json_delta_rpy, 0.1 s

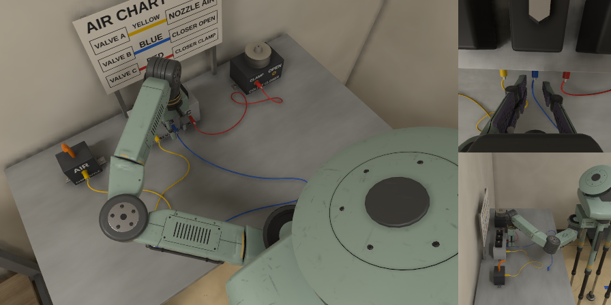R 717 26 941, 1 0 -100, 3 -100 0, 30. Base. Camera 154 213 1779, 41 -28 -87, -56 -83 1

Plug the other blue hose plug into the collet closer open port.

{"arm": {"position": {"x": -21.5, "y": 9.4, "z": 3.2}, "rotation": {"roll": 0.0, "pitch": -0.1, "yaw": 4.2}}}
